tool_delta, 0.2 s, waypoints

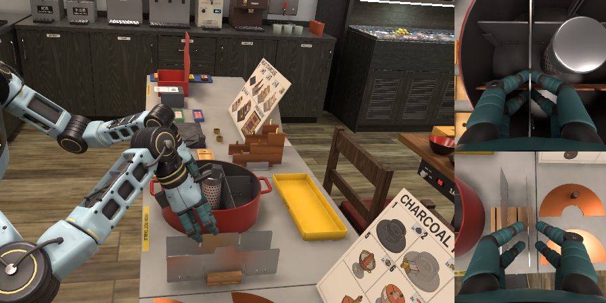R -11 515 680, 47 88 4, 16 -4 -99, 16, tips 19 -16 131, 19 16 131, -19 16 131, -19 -16 131. L -59 600 1021, 45 89 8, 17 0 -99, 0, tips 19 5 129, 19 -6 130, -19 -6 130, -19 6 130. Base. Camera 668, 3 44 90, 100 -7 0

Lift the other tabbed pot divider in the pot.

R500500500500500500501t500499500i500500500m500500500r500500500 L506500487500500500500t500473480i500540463m500540464r500460463 B500500500
